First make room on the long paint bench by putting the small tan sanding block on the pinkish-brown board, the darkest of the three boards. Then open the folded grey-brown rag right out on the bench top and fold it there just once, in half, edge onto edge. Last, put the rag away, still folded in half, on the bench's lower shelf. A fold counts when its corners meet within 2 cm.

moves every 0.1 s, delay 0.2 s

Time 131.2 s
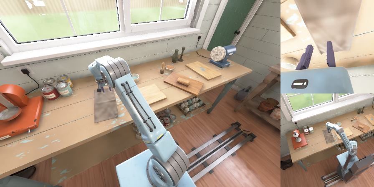C545 R431640397500600499404500473039e476557337

R502501486500518499500
R502500485500518500500
R503500486500518500500
R504501486500518500500
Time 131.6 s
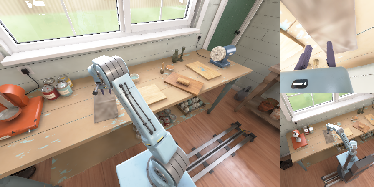C545 R432640391500600499400500497042e475554333

R502501486500518500500
R503500485500518499500
R503501485500518499500
R503501486500518500500
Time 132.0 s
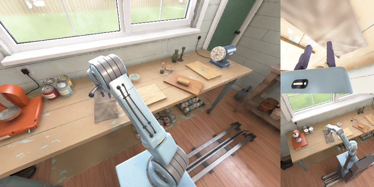C545 R433640385499600500404499528042e474549326

R503501486500518500500
R503501485500518500500
R502501485500519500503
R502500486500519500503
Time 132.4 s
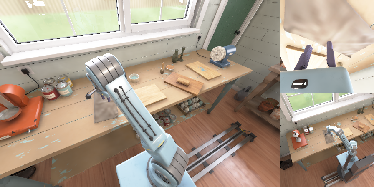C545 R434641379499600500413500550042e473547322

R503501486500518500500
R503501486500518500500
R503501485500518500500
R503500486500518499500
